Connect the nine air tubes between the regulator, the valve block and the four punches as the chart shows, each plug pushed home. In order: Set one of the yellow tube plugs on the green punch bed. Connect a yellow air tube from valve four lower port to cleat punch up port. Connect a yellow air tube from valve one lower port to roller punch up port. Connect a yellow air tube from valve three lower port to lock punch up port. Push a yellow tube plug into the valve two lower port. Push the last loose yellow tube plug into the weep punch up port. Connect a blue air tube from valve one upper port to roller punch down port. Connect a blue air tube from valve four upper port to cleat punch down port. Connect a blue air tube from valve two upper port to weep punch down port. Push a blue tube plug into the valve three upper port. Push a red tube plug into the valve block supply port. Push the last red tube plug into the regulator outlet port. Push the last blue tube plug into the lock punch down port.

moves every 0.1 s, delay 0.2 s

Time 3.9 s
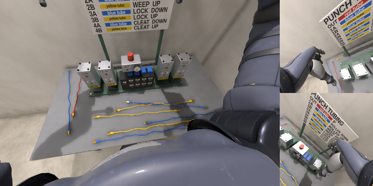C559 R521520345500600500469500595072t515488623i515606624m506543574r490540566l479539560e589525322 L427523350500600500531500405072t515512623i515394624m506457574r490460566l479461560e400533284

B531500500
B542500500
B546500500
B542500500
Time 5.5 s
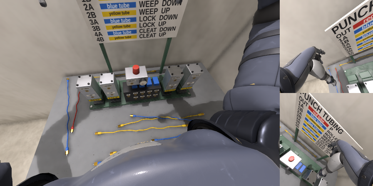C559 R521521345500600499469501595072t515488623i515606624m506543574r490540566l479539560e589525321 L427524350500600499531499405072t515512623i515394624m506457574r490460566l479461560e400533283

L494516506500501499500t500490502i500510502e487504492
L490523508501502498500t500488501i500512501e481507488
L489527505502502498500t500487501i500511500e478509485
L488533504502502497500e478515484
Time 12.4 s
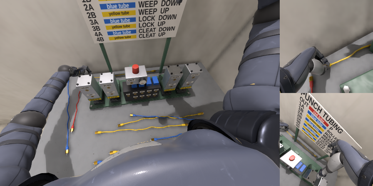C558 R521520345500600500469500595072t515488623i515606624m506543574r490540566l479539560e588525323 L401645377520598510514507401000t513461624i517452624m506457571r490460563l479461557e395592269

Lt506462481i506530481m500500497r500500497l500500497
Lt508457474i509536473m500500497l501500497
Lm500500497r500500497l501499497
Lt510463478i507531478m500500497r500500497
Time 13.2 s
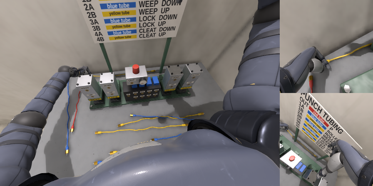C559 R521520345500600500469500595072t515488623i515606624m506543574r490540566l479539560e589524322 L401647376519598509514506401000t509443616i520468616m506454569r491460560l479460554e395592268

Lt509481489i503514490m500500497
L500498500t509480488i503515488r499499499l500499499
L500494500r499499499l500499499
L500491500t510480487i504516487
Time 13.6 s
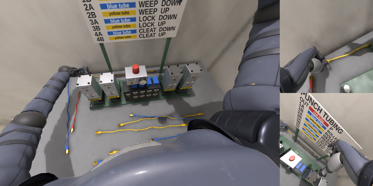C559 R521520345500600500469500595072t515488623i515606624m506543574r490540566l479539560e589525322 L401647376519598509514506401000t510442617i520467617m506453568r491459558l479459552e395592268

L500490501t511479486m500501498r500499499
L500492501r500499499
L500496500r500499499
Lr500499499
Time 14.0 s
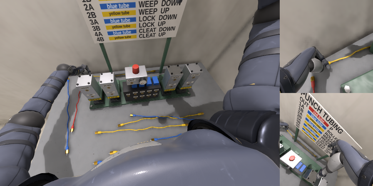C559 R521520345500600500469500595072t515488623i515606624m506543574r490540566l479539560e589525322 L401643376519598509514506401000t509441616i520469615m506452567r490458557l478459551e394591268

L500500500t510481488
Lt509482489
L500499500t507485491i502510492m500501499
L500497499t503503501i498491504m500503501r500501504l501501502
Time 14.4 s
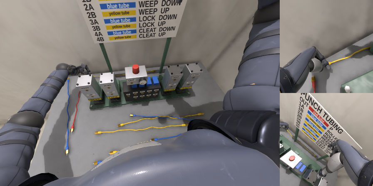C559 R521520345500600500469500595072t515488623i515606624m506543574r490540566l479539560e589525322 L401643376519598509514506401000t510439614i521472613m506452567r490457556l478459551e394591268

L500495499t503527509i495470512m500505505r500502508l501502505
L500495499t503536510i494459513m500504504r500501506l501503506
L500496500l500501506e497496499
L500496500t505524504i496472506m500500502r500500502e497496500
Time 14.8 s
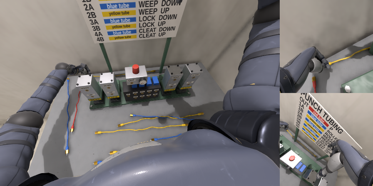C559 R521520345500600500469500595072t515488623i515606624m506543574r490540566l479539560e589525322 L401641376519598509514506401000t509449618i519462617m506455571r490459562l479460555e394591268

L500496500t503509501r500500502e498498499
Lt502504500r500500502e499499499
Lm500501501r500500502
Lr500501501
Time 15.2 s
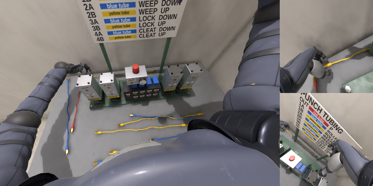C559 R521520345500600500469500595072t515488623i515606624m506543574r490540566l479539560e589524322 L401639376519598509514506401019t514477624i515430625m506455573r490459565l479461559e393589268

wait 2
L500501500t500498500i500502500
L500503501500501500500t500491498i501509498m500500498r500500499l500500499
L499504503500502500500t500496500i500503500m501500500r500499500l500501500
L499503504499503500500t501490498i501509498m500500498r500500498l500500498
L498504505499503500500t500504501i500496501m500500501r500500501l500500501
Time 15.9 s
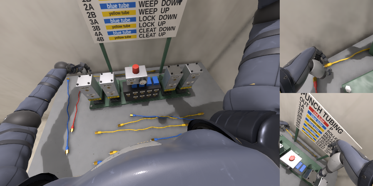C559 R521520345500600500469500595072t515488623i515606624m506543574r490540566l479539560e589524322 L401640376519598509513506401016t515475624i515432625m506456574r490460566l479461559e393589268

L498505505499503500500i499496501
L498506505499503500500l500500501
L498506505499503500500
L498507504499503500500
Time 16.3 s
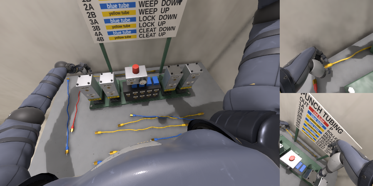C559 R521520345500600500469500595072t515488623i515606624m506543574r490540566l479539560e589524322 L400642378520598507509505401014t515473624i516433625m506457574r490460566l479461560e396588272

L499508503
L500508501500501500500
L500507500
L500506500
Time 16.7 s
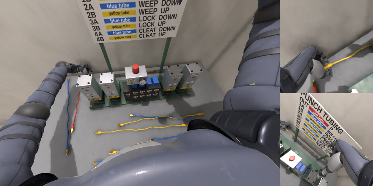C559 R521520345500600500469500595072t515488623i515606624m506543574r490540566l479539560e589524322 L400645380520598504505503400017t515476624i515431625m506456574r490460566l478461560e400588276

L500504500
L500502500
L500501500
hold
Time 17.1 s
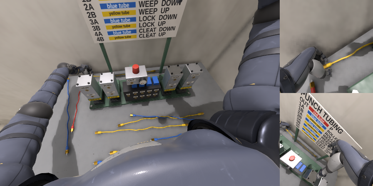C559 R521520345500600500469500595072t515488623i515606624m506543574r490540566l479539560e589524322 L400648380520598504505504400017t515476624i515431625m506456574r490460566l478461560e401588277

hold
L500501498t500492500i501509500
L500502497t500498500i500503500
Lt500491498i501509498m500500499r500500498l500500499
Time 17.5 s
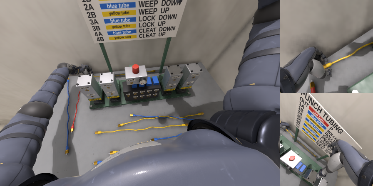C559 R521520345500600500469500595072t515488623i515606624m506543574r490540566l479539560e589524322 L399648380520598504505504400017t515475624i515431626m506456574r490460566l478461560e401588277

Lt501483495i502515495m500500497r500500497l501500497
Lt501479494i503519494r500500497
Li502514495m500500497r500500497l501499497
Lm500500497r500500497
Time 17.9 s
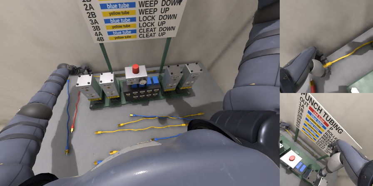C559 R521520345500600500469500595072t515488623i515606624m506543574r490540566l479539560e589524322 L399648379520598504505503400001t516466623i516442624m506456572r490460564l479461558e401589276

Lt501485495i502514495m500500497r500500497l500500498
L500500500t502484495m500500497r500500497l500500498
Li503515494m500500497l500500498
Lm500500497r500499497l500499498
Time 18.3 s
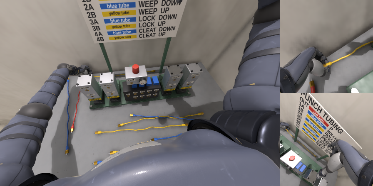C559 R521520345500600500469500595072t515488623i515606624m506543574r490540566l479539560e589524322 L399648379520598504505504400001t515465623i516443624m506456568r490460560l479460555e401589276

hold
Lm500500497l500499498
Lm500499498r499499499
hold
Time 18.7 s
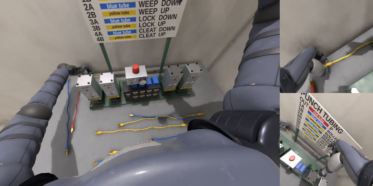C559 R521520345500600500469500595072t515488623i515606624m506543574r490540566l479539560e589524322 L399648379520598504505504400000t516465623i517443624m507456565r490459557l479459552e401589276

L500497499
L499493498m500499499r500499499l500499499
L498488497
L497485496
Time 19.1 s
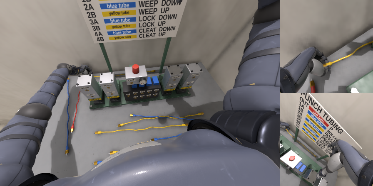C559 R521520345500600500469500595072t515488623i515606624m506543574r490540566l479539560e589524322 L400648379520598504505504400001t516465623i517443624m507455563r490458557l478459551e400589275

L495484493
L493484489
L492485488
L490485489
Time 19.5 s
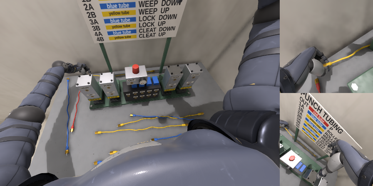C559 R521520345500600500469500595072t515488623i515606624m506543574r490540566l479539560e589524322 L398641377520598505505504400001t516465623i517443624m507454562r490458556l478458550e396588272

L490485489
L490485489
L490485489
L490485490
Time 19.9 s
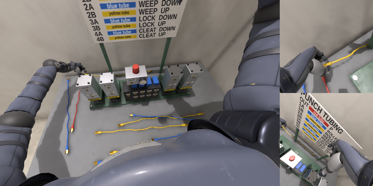C559 R521520345500600500469500595072t515488623i515606624m506543574r490540566l479539560e589524322 L394634372520598505505504400001t516465623i517443624m507454562r490458556l478458550e390587266

L491486490e489492490
L491487489
L491487490
L492487492
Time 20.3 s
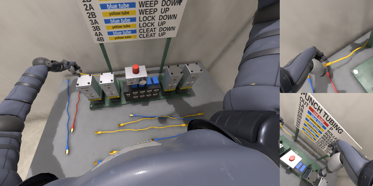C559 R521520345500600500469500595072t515488623i515606624m506543574r490540566l479539560e589525322 L389629367520598505505504400001t516464623i517443624m507454562r490458556l478458550e385585262

L494490494
L497493496
L498496498t503485495r500499500
hold
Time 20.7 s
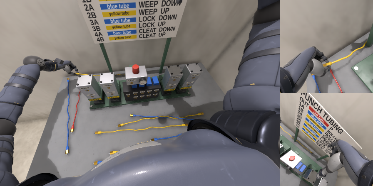C559 R521520345500600500469500595072t515488623i515606624m506543574r490540566l479539560e589525322 L386624364520598505505504400001t516465623i517443624m507454562r490458556l478458550e381583258

hold
L497497498
L493493496501499500500
L488488493502498500500
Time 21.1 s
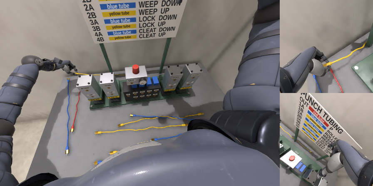C559 R521520345500600500469500595072t515488623i515606624m506543574r490540566l479539560e589525322 L386623363520598504505504400001t516465623i517443624m507454562r490457556l478458550e381582258

L485485491503498501500
L481482489503498501500
L479481489503498501500
L479479489503497501500
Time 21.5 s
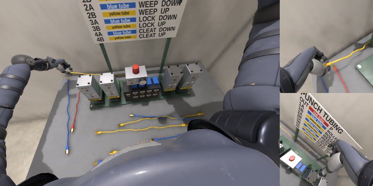C559 R521520345500600500469500595072t515488623i515606624m506543574r490540566l479539560e589525322 L380618360519598508507507401001t516465623i517443624m507454562r490457556l478458550e378581254

L480479490503497501500
L482479490503498501500
L483478490503498501500
L484477491503498501500
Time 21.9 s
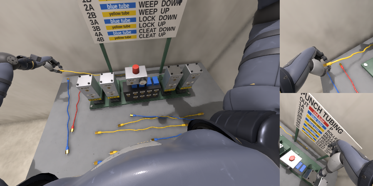C559 R521520345500600500469500595072t515488623i515606624m506543574r490540566l479539560e589525322 L372610356517598513511511401001t516465623i517443624m507454562r490457556l478458550e374578248

L485476493504498501500
L487475493504498502500
L488474492504498502500
L490473493504499502500
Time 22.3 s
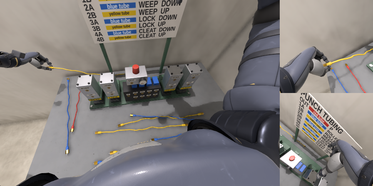C559 R521520345500600500469500595072t515488623i515606624m506543574r490540566l479539560e589525322 L364598352515597520514518403001t516465623i517443624m507454562r490457556l478458550e371575243

L493472494504499501500e494488492
L495471495504499502500
L497469495504499502500
L499468496504500502500
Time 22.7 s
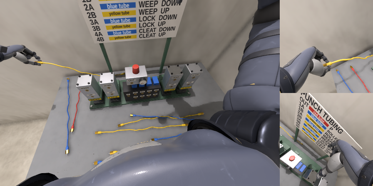C559 R521520345500600500469500595072t515488623i515606624m506543574r490540566l479539560e589524322 L360586350511596526516524404001t516465623i517443624m507454562r490457556l478458550e369571239

L499469496504500502500
L499469496504500502500
L499469497504499502500
L498468497505499502500
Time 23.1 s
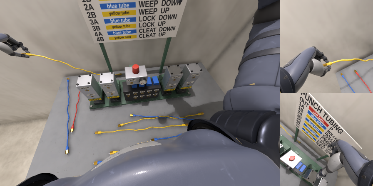C559 R521520345500600500469500595072t515488623i515606624m506543574r490540566l479539560e589524322 L359572348508595532515530406001t516465623i517443624m507454562r490457556l478458550e367567237

L497469496505500502500
L497469495504500502500
L497470495504499502500
L497471495504499502500
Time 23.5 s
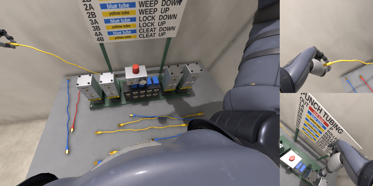C559 R521520345500600500469500595072t515488623i515606624m506543574r490540566l479539560e589524322 L358560347505593538515537408001t516465623i517443624m507454562r490457556l478458550e367563237

L497472496504500502500
L498470496505500502500
L499469497505499502500
L498472497504499502500
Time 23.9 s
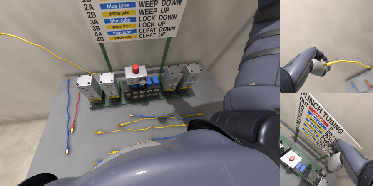C559 R521520345500600500469500595072t515488623i515606624m506543574r490540566l479539560e589524322 L357546345501590544514543411001t516465623i517443624m507454562r490457556l478458550e366560238

L498475497503499502500t503484494
L498481497503500501500e500492501
L499487498502500501500e499492499
L499493499e499495499
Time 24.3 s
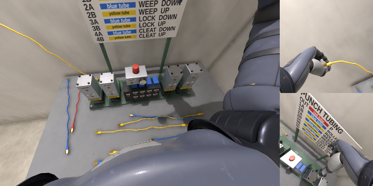C559 R521520345500600500469500595072t515488623i515606624m506543574r490540566l479539560e589525322 L356534344498587549514549414001t516465623i517443624m507454562r490457556l478458550e366556239

Le500499501
hold
hold
hold
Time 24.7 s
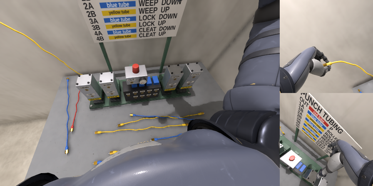C559 R521519345500600500469500595072t515488623i515606624m506543574r490540566l479539560e589524322 L355531344497587550513550414001t516464623i517443624m507454562r490457556l478458550e366554239

hold
hold
hold
hold
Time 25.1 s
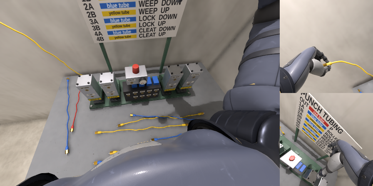C559 R521520345500600500469500595072t515488623i515606624m506543574r490540566l479539560e589524322 L355531344497587550513550414001t516464623i517443624m507454562r490457556l478458550e366554239

hold
L500496499501500500500
L499491498
L499486498502500500500
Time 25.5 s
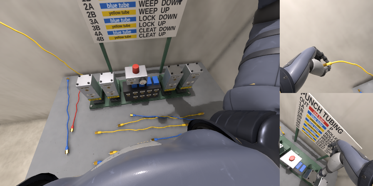C559 R521520345500600500469500595072t515488623i515606624m506543574r490540566l479539560e589524322 L355531344497587550513550414001t516464623i517443624m507454562r490457556l478458550e366554239

L500483497502500500500
L500481497503500501500
L499479496503500501500
L499480495503500500500
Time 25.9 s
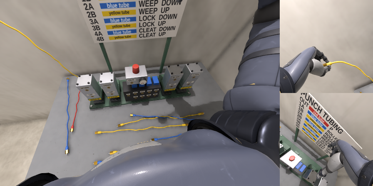C559 R521520345500600500469500595072t515488623i515606624m506543574r490540566l479539560e589524322 L355525343497585552513552416001t516464623i517443624m507454562r490457556l478458550e366552240

L499483493503500500500
L500487489
L501490485501500500500
L503491483501500500500
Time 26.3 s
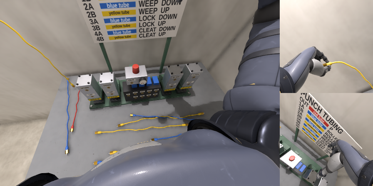C559 R521520345500600500469500595072t515488623i515606624m506543574r490540566l479539560e589524322 L354517341497583556513556418001t516464623i517443624m507454562r490457556l478458550e367549241

L504493482501500500500
L504495481
L503498480
L504499479
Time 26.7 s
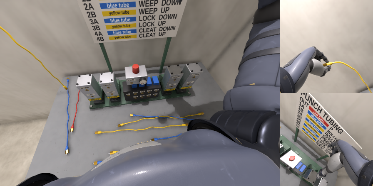C559 R521520345500600500469500595072t515488623i515606624m506543574r490540566l479539560e589524322 L356513333496582557513557419001t516464623i517443624m507454562r490457556l478458550e365549236

L505499479
L505499478
L505498478
L504498479
